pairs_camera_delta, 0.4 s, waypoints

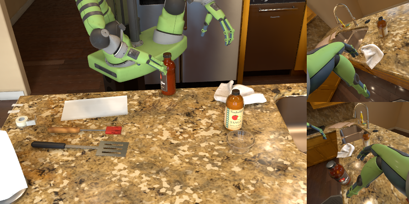R -10 -142 1464, 40 32 86, 82 30 -49, 113, tips 15 -23 143, 23 105 144, 6 105 144. L 270 -282 1591, 6 83 56, -70 -36 61, 118, tips 15 27 141, 23 -110 144, 6 -110 144. Camera 878, -6 -83 -56

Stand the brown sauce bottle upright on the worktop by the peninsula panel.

R: position x=+32 y=-1 z=+33 rotation rx=+9.5 ry=+1.7 rz=-8.2 thumb thumb_x=+0 thumb_y=+1 thumb_z=+0 index index_x=+0 index_y=+0 index_z=+0 middle middle_x=+0 middle_y=+0 middle_z=+0 | L: position x=-1 y=+0 z=+0
